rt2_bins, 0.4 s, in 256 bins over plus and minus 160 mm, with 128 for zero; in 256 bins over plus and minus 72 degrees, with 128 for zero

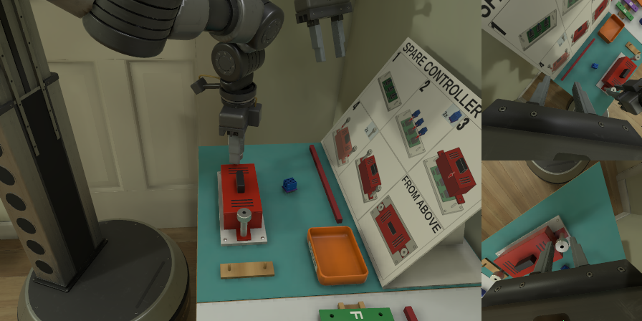R 477 -31 870, 0 0 -100, -9 100 0, 31. L 621 154 1033, 33 -29 -90, -66 -76 0, 44. Base. Camera 683 -672 1354, -24 76 -60, 95 31 2

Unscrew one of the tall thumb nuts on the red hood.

0 128 128 128 128 128 128 254 128 128 128 128 128 128 154 128 128 128
